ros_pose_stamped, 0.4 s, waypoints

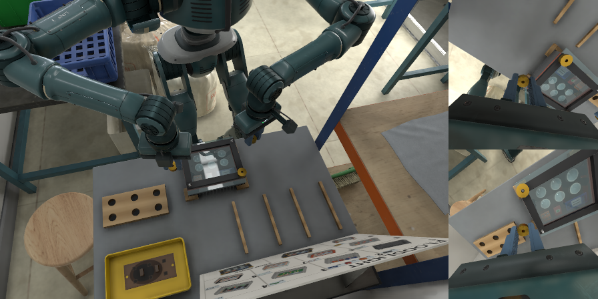R 422 -283 106, 0 1 -100, 46 89 1, 22. L 437 -56 102, 0 0 -100, 19 -98 0, 22. Base. Camera 759 -321 738, -44 24 -86, 44 90 3
right_pose: {position: {x: 0.4215, y: -0.2833, z: 0.1063}, orientation: {x: -0.236, y: -0.972, z: -0.005, w: 0.003}}
right_gripper: {position: 0.0221}
left_pose: {position: {x: 0.4368, y: -0.0562, z: 0.1017}, orientation: {x: 0.995, y: 0.097, z: -0.001, w: 0.002}}
left_gripper: {position: 0.0221}
base: {forward: 0.0000, left: 0.0000, turn_left: 0.000}

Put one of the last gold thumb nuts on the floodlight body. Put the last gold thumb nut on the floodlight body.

right_pose: {position: {x: 0.4682, y: -0.2633, z: 0.1113}, orientation: {x: 0.114, y: -0.993, z: -0.002, w: -0.001}}
right_gripper: {position: 0.0002}
left_pose: {position: {x: 0.4090, y: -0.0868, z: 0.1106}, orientation: {x: 0.859, y: 0.512, z: -0.001, w: -0.001}}
left_gripper: {position: 0.0002}
base: {forward: -0.0002, left: -0.0001, turn_left: 0.000}
